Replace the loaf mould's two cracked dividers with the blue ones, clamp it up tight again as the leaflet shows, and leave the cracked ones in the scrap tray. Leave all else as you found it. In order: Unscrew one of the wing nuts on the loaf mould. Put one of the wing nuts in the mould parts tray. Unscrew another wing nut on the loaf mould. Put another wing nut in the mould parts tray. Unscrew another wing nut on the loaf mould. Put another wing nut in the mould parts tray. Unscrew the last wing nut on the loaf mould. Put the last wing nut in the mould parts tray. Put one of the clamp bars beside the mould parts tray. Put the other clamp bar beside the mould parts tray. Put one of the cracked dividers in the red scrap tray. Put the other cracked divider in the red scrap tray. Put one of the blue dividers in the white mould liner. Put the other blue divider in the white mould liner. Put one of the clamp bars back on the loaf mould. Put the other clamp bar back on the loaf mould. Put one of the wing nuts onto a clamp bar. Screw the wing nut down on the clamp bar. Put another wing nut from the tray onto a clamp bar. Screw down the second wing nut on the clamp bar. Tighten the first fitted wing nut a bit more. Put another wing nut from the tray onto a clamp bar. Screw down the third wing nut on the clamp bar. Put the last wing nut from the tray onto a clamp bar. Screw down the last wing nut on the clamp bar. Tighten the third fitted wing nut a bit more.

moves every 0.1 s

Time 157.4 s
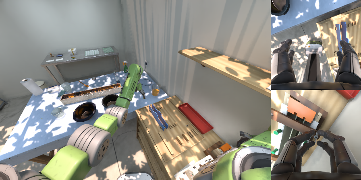C543 R674675292499600499557501582005t519491646i518512646m482509646r482489646e602622265 L496642380499600499600501505126t518574647i518426647m482426647r482574647e472603310

R498498498500462500500t500499501i500499501m500501501r500500501
R498498498501450500500
R498498498501445500500i500500501m500505502e500492500
R498499498500443500500m500502501r500500501
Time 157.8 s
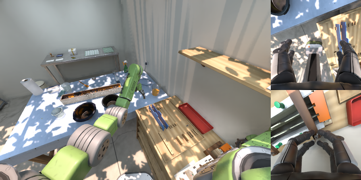C543 R674674292500600500489500599007t519490647i518513648m482511647r482488647e602620265 L496642380499600499600501505126t518574647i518426647m482426647r482574647e472603310

R499499499500442499500m500501500
R499499500500442499500i500497499
R499499499500442500500r500503499
R499499499500442500500i500496499
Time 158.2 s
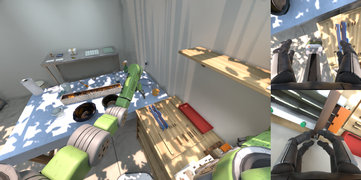C543 R674674292501600500418501558007t519490647i518512648m482511647r482486648e602618265 L496642380499600499600501505126t518574647i518426647m482426647r482574647e472603311

R499499499500443500500i500496498r500505498
R498499500500443500500
R498498500500442500500r500505498
R498498499500442500500r500505498
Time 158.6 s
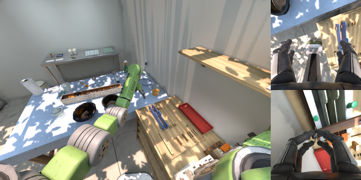C543 R674674292500600500402500479005t519490647i518510646m482511647r482488647e601616265 L496642380499600499600501505126t518574647i518426647m482426647r482574647e472603311

R498499499500444500500r500505498
R499499499500449500500
R499498499500458500500r500505498
R499498498501476500500i500499500r500505498
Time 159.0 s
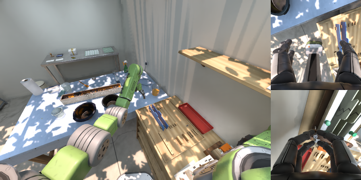C543 R674674293500600500436500423004t519490647i518510646m482511647r482489647e601613265 L496642380499600499600501505126t518574647i518426647m482426647r482574647e472603310

hold
Ri500499500
R498499499
Rt500505500i500501500m500496500r500501500
Rt500506500m500495500r500501500
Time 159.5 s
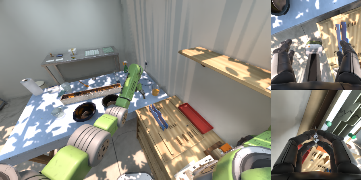C543 R674674293500600501438501421003t519492647i518510646m482510647r482489647e601613264 L496642380499600499600501505126t518574647i518426647m482426647r482574647e472603310

Rm500495500r500499500
Rt500502499i500498500m500498499r500503499
Rt499505497i500493497m500494497r500508497
Rt499509495i500488495m500490494r500512495
Rt500510495i500487494m500489494r500513494
Ri500488495
Rt500508496i500490496m500492496r500510496
R499496498t500509496i500489495m500491496r500511495
hold
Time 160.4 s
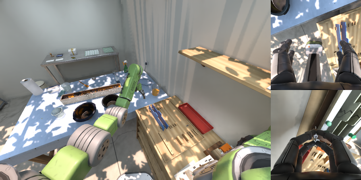C543 R674674293500600501438500421000t519494647i518509646m482505645r482491646e601613264 L496642380499600499600501505126t518574647i518426647m482426647r482574647e472603310

R499496498r500512495
R498496498500500499500
hold
hold
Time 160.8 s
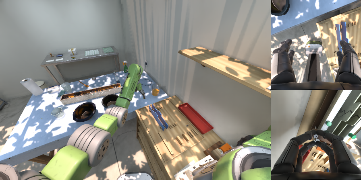C543 R674674292500600501438501421000t519494647i518509646m482505645r482491646e600614264 L496642380499600499600501505126t518574647i518426647m482426647r482574647e472603310

hold
R498498498 L498496497
hold
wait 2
Rt500507496i500491496m500494497r500509496
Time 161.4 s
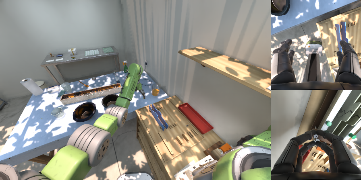C543 R674674292500600501438501421000t519493647i518509646m482505645r482491646e601614264 L496641380499600499600501505126t518574647i518426647m482426647r482574647e472603310

Rt500502499i500497499m500498499r500503499
Rt500499500i500501500m500501500r500499500
Rt500499500m500501500r500499500
Rt500498500i500502500m500502500r500499500
Rt500498500i500503500m500503500r500498500
Rt500493499i500506500m500506500r500495499
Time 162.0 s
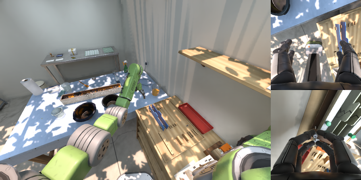C543 R674674293500600501438501421004t519491647i518511646m482507645r482488647e601614264 L496641380499600499600501505126t518574647i518426647m482426647r482574647e472603310

Rt500488499i500512500m500512500r500488499
Rt500486500i500514501m500515501r500486500
Ri500510501m500513501r500491501
Ri500504500
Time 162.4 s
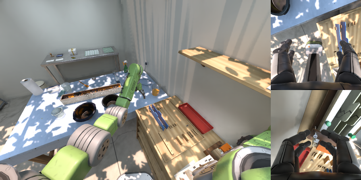C543 R674674293500600501438501421031t519477647i518524647m482521646r482476646e601614264 L496641380499600499600501505126t518574647i518426647m482426647r482574647e472603311

Ri500501500
R499498499500503500500
R499497499500517500500
R499497498500534500500
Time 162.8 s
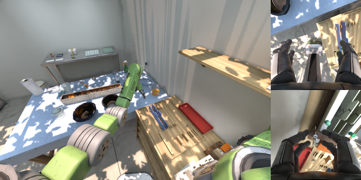C543 R674674293500600501431501428033t519475647i518524647m482524646r482475647e601614265 L496641380499600499600501505126t518574647i518426647m482426647r482574647e472603311

R499499498500548500500
R499499499500555500500
R499499499500557500500
R499499499500557500500
